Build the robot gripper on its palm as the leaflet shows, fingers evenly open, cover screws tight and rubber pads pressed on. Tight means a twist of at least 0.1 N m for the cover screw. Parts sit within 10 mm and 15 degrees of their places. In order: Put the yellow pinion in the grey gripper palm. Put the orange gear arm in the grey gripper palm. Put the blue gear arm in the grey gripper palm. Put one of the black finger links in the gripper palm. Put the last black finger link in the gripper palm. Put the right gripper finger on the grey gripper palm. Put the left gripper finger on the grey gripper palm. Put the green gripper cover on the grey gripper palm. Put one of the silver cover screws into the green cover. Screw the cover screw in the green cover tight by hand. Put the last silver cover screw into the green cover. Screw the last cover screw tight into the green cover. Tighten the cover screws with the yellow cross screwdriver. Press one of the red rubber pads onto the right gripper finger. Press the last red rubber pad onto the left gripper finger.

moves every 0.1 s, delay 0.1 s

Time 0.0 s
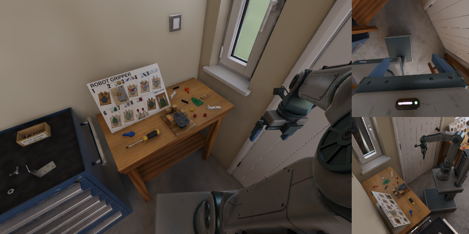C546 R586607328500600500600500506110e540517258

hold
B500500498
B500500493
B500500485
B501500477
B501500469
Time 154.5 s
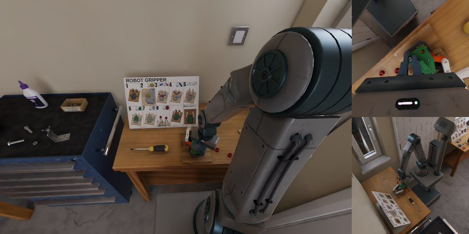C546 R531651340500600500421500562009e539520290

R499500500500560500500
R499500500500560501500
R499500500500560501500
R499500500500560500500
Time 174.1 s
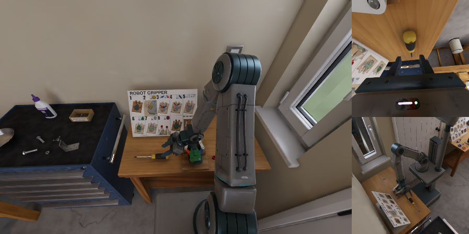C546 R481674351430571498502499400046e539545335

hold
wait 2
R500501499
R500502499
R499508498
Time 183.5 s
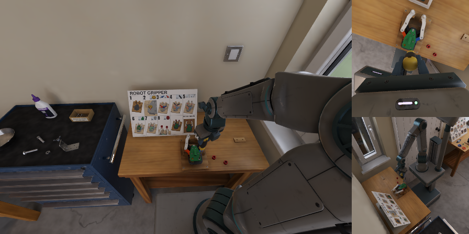C546 R531632341494599512589500546031e548518267

R500503500500508500500
R500502500500513500500
R501502500500517500500
R501502500500519500500
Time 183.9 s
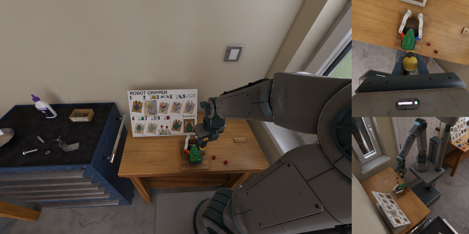C546 R531632341496599512595500533031e547518267

R501502500500520500500
R500502500500520500500
R501502500500520500500
R501502500500520500500
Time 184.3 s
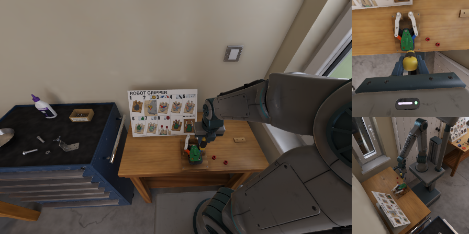C546 R531632341499599513600500504031e546517266

R501502500500520500500
R501503500500520500500
R501503500500520499500
R501502500500520500500
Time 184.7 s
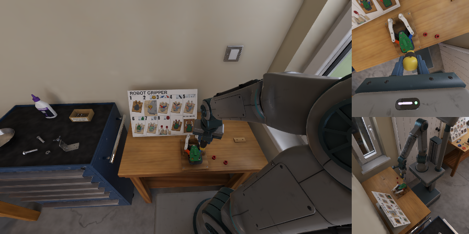C546 R532632341503599513597500474031e544517267

R501502500500519500500
R501502500500519500500
R501502500500520499500
R500502500500520499500
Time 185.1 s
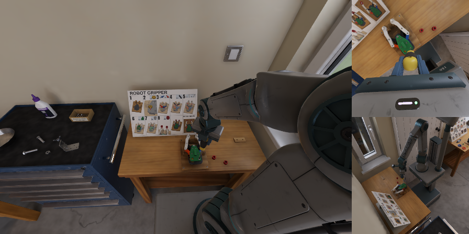C546 R532632341506599511585500448031e542517267

R501502500500520500500
R501502500500520500500
R501502500500520500500
R501502500500520500500
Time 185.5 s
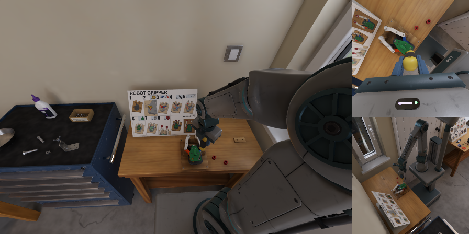C546 R532632341510599509566500425031e540517269

R501502500500520500500
R500500500500497500500
hold
hold
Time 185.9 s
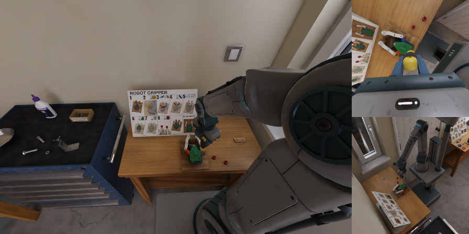C546 R532632341510599508560500420031e540517270

hold
hold
R500495500
R500490501500498500500
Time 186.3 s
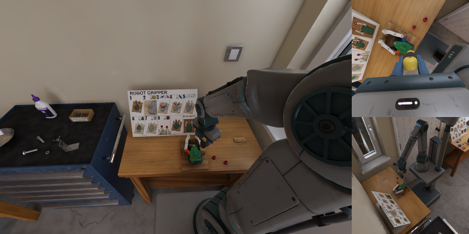C546 R532632341510599508560500420031e540517269

R499482505500493500500
R497477511500485500500
R494482521500472500500
R492491529500460500500
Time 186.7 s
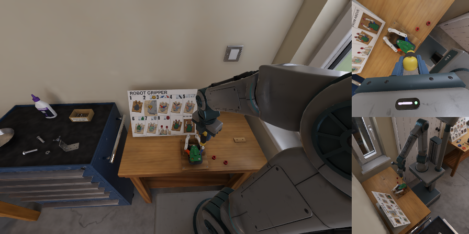C546 R531624344509599509573500431031e542517266

R491498534500453500500
R491502534501453500500
R493510527501461500500
R495517519501473500500
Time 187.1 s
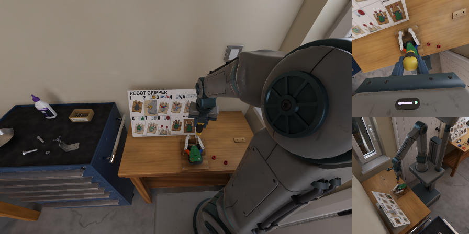C546 R527624358501599513600500491031e536517275

R497516510501485500500
R499511503500494500500
R500505500
R500502500
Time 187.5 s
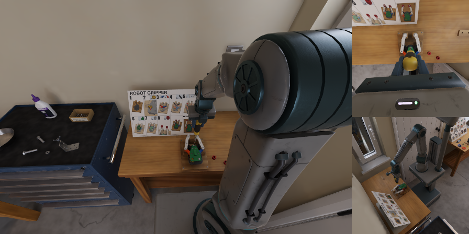C546 R526630362499599513599500511031e531518283

hold
hold
hold
R500501499
R499503499
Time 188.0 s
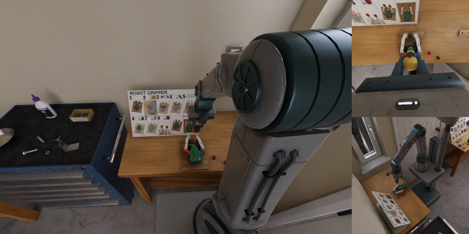C546 R526630362499599513599500511031e531518284

R499504500
R500504500
R500504500
R500503499
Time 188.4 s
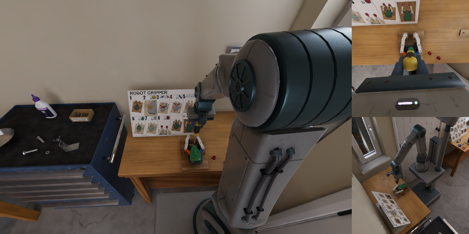C546 R526632362498599513599500511031e530519285

R500503499500502500500
R500503500500506500500
R501503500500512500500
R501503500500517500500
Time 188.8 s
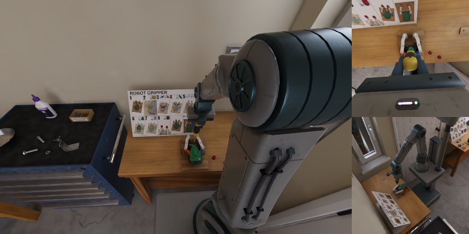C546 R526632362499599513600500504031e530519285

R501503500500519500500
R501503500500519500500
R501503500500520500500
R501503500500520500500
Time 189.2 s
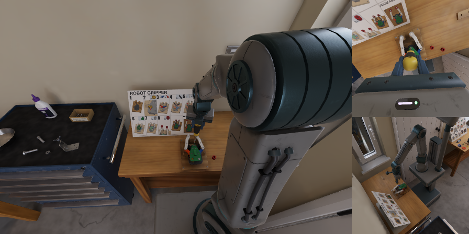C546 R526632362503599513597500477031e529519285

R501502500500520500500
R501502499500520500500
R501503499500520500500
R501503500499520500500
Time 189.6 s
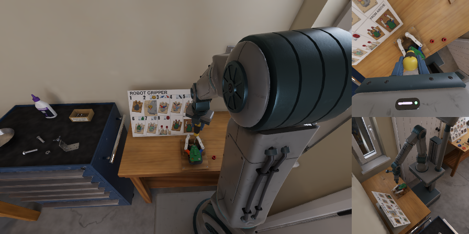C546 R526632362506599512586500449031e528519285

R501503500499520499500
R500502499500520499500
R501503498500519500500
R502503499500520500500
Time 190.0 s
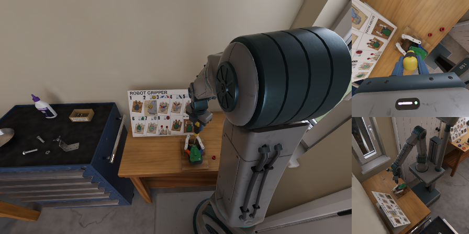C546 R527632361510599509567500426031e526519286

R501503499499520500500
R500503499499520499500
R501503499499520499500
R501502499499520500500
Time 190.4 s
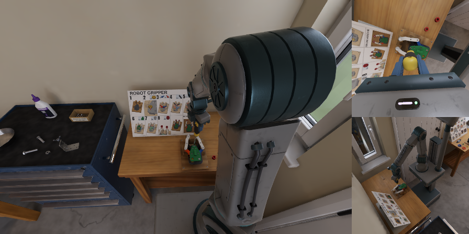C546 R527632361512599506543500410031e525520287

R501502499500520500500
R500502498500520499500
R500502499500520499500
R500500501500498500500
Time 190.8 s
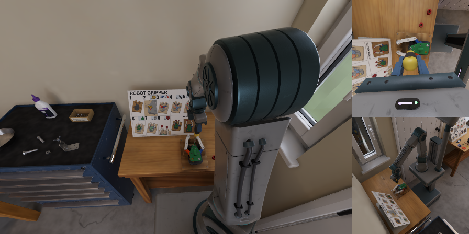C546 R527632361513599503516501401031e522520289

hold
hold
hold
R500500500
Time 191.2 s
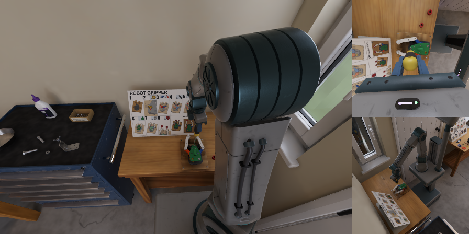C546 R527632361513599503521500402031e523520289

hold
R500496500
R499491500
R493482499500500501500
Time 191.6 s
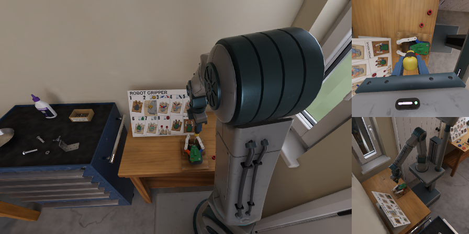C546 R527631361513599503521500402031e523520288

R484477497499501503500
R467481495498503506500
R452490493498504508500
R442496492498504509500
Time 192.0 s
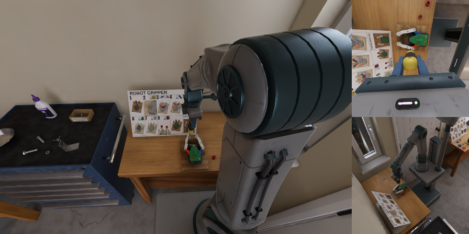C546 R516623359506600501518500402031e526519284

R438499491499505511500
R436500491499505511500
R436502491499505511500
R436512491499505512500
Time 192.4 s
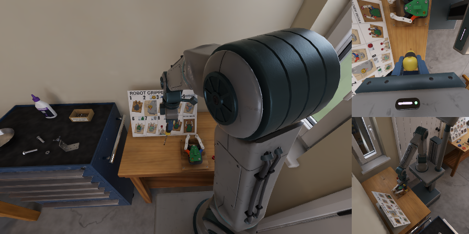C546 R489623355492600499511500401031e522519284

R437524491499506512500
R443535492499505510500
R450544494500504509500e464514518
R466547496500503506500
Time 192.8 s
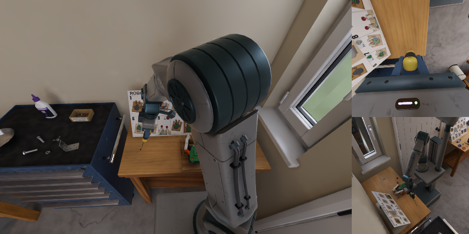C546 R463634351476597499503500400031e512522289

R482544498501502503500
R495532500501501502500
R501518500
R501507500
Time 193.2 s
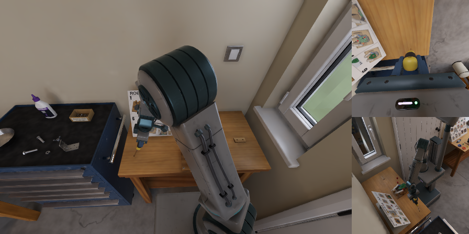C546 R456651350471596500501500400031e501529296

hold
hold
R501500500
R501501500500500500508
R500502501
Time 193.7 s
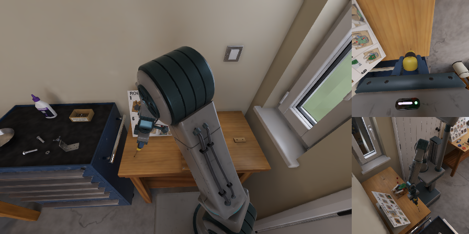C546 R456652350471596500501500400031e500529298

R500504501
R502504501
R505503500500500501508
R512506500500500503500
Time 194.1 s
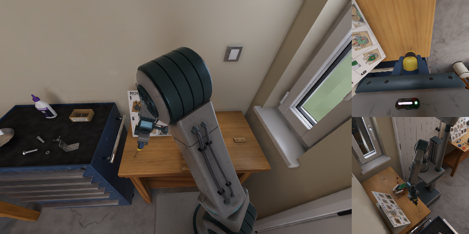C546 R456653351471596500501500400032e500530299

R519511500500500504500
R524516500500500505500
R526520500500500506508
R526524500499500507500
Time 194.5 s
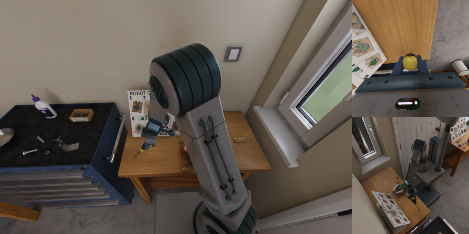C546 R463658351465594500501500400032e505530304

R524526500499500507500
R521528500500500507500
R518530500501500507500
R515531500500499507500
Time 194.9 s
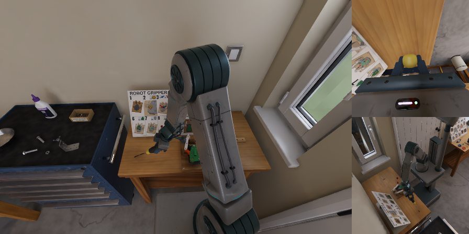C546 R473669351455589500500500400032e513535318

R513532500500499506500
R509530500500500506500
R506526500500500505500e500525525
R503517500500500503500
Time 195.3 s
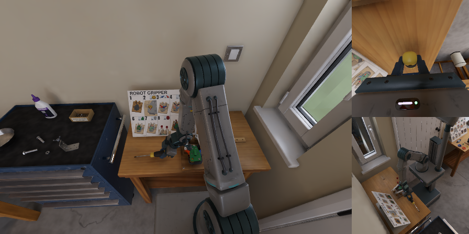C546 R479683351446584499501500400032e517546334

R501509499500500502500
hold
hold
R500500500
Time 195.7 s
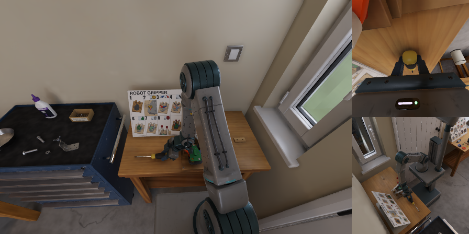C546 R480688351443582499501500400032e517552338

hold
R500500500500500500511
hold
hold
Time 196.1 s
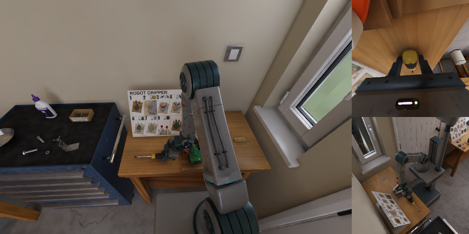C546 R480688351443582499501500400043e517552338

hold
hold
hold
R500495500
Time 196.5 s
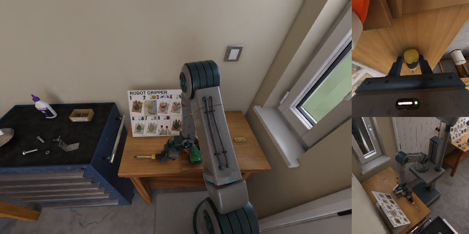C546 R480688351443582499501500400043e517552338

R500488500
R502474499500498499500
R504462499501494498500
R513456498501486497500e502466462
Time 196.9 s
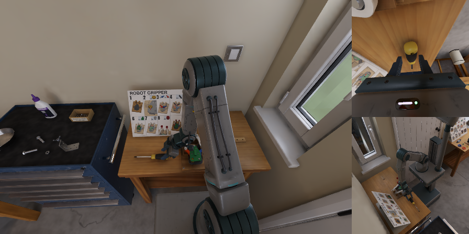C546 R480679350444583498503500400043e518546334

R524457496501477494500e499470462
R540466496502469492500e503479472
R556478496503463490492
R566490497504460490500
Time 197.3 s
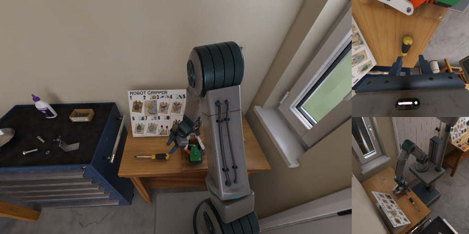C546 R494663349456588482540502408043e520534319

R568498498506459491500
R570501499507459492500
R573502500509459493500
R573506501510460495500
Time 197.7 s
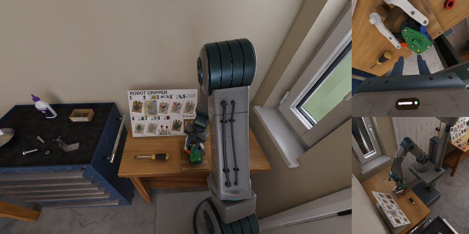C546 R524661349482595473585501447035e525532317

R570511502509462496500
R558523502508468497500
R543535501506475498500
R525536500503485499500
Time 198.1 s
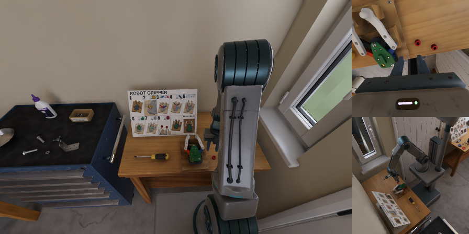C546 R551669350498598481600501496035e534532320

R510530501502494499500
R502518500
R500507499500500500500
hold
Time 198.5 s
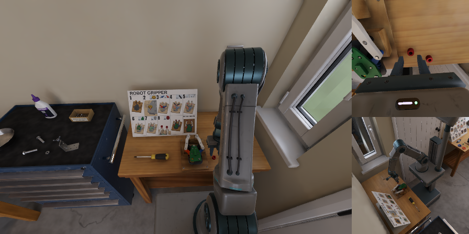C546 R555679350501599483600500505035e538539329

hold
hold
R500502500
R500505500
R500511500
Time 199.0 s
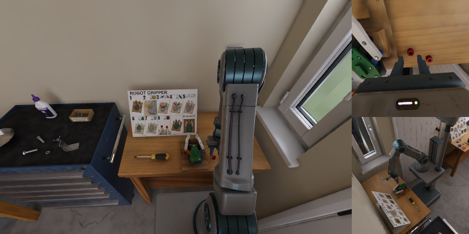C546 R555680350501599483600500505035e539540330

R500516500
R501517500
R500515500
R500510500
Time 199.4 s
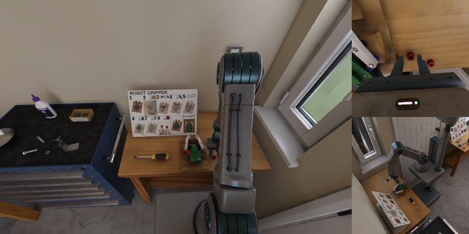C546 R555686350501599483600500505035e540544334

hold
hold
R500500500500500500465
hold
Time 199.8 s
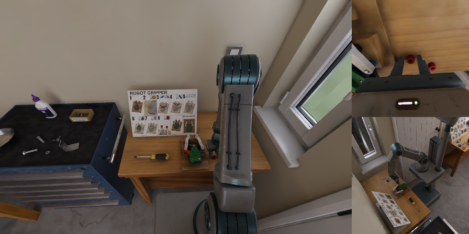C546 R555688350501599483600500505035e541546336

hold
hold
hold
hold
R500495499
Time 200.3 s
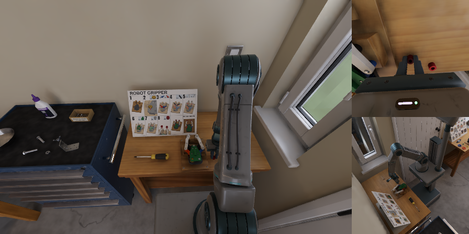C546 R555688350501599483600500505016e541546336

R500488500
R497474503
R493462507
R483457518
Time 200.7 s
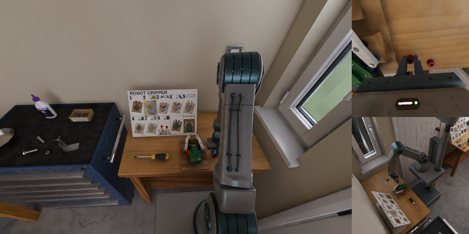C546 R555683350501599483600500505016e539542332

R474461530
R466474540e475497495
R463487544e476508508
R465495541
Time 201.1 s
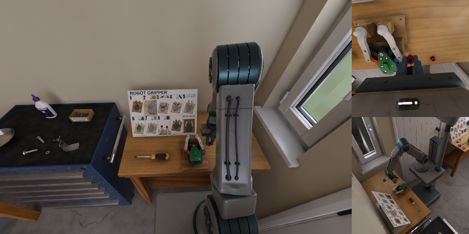C546 R545667362501599483600500505016e530536324

R472499533
R482500520
R491500509
hold
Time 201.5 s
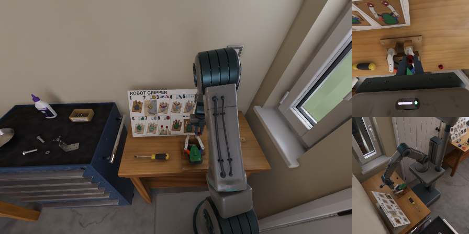C546 R532665376501598483600500505016e524540328

R500500501
hold
hold
hold
